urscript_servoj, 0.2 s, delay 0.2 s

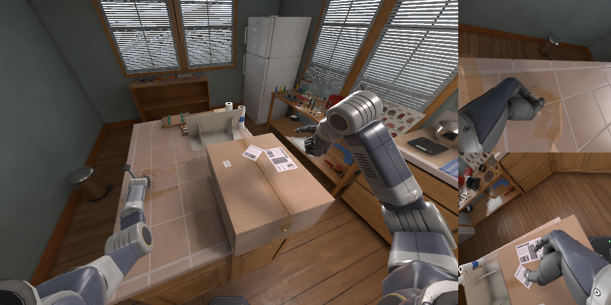R joints 45 73 -49 104 46 -111 161, 562 -264 1355, 80 35 -49, -12 -70 -70, 28, tips 15 17 125, 15 76 125, 7 43 74, -10 41 66, -22 39 59. L joints 21 45 11 26 -26 -26 123, 692 485 963, 86 -10 -50, 19 -84 50, 0, tips 35 -51 119, 20 -42 123, 4 -47 124, -12 -46 121, -27 -49 109. Torso joints 803. Base. Head 0 41. Camera 119 0 1672, 75 0 -66, 0 -100 0
servoj([0.7910, 1.2665, -0.8497, 1.8226, 0.7964, -1.9356, 2.8159]) # right
rq_move(180) # right
set_thumb([0.015, 0.017, 0.125]) # right
set_index([0.015, 0.076, 0.125]) # right
set_middle([0.007, 0.043, 0.074]) # right
set_ring([-0.010, 0.041, 0.066]) # right
set_little([-0.022, 0.039, 0.059]) # right
servoj([0.3591, 0.7796, 0.1843, 0.4515, -0.4575, -0.4531, 2.1403]) # left
rq_move(255) # left
set_thumb([0.035, -0.051, 0.119]) # left
set_index([0.020, -0.042, 0.123]) # left
set_middle([0.004, -0.047, 0.124]) # left
set_ring([-0.012, -0.046, 0.121]) # left
set_little([-0.027, -0.049, 0.109]) # left
set_torso([0.803])
set_base([0.000, 0.000, 0.0000])
set_head([0.0009, 0.7214])

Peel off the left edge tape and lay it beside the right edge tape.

servoj([0.7921, 1.2661, -0.8491, 1.8243, 0.7969, -1.9362, 2.8159]) # right
set_thumb([0.015, 0.018, 0.124]) # right
set_ring([-0.010, 0.041, 0.065]) # right
set_little([-0.021, 0.039, 0.060]) # right
servoj([0.3413, 0.6980, 0.1937, 0.6178, -0.3864, -0.5290, 2.0655]) # left
rq_move(251) # left
set_thumb([0.017, -0.034, 0.124]) # left
set_index([0.021, -0.058, 0.127]) # left
set_middle([0.004, -0.059, 0.125]) # left
set_ring([-0.013, -0.060, 0.123]) # left
set_little([-0.030, -0.060, 0.110]) # left
set_base([0.000, 0.000, 0.0002])
set_head([0.0006, 0.7200])
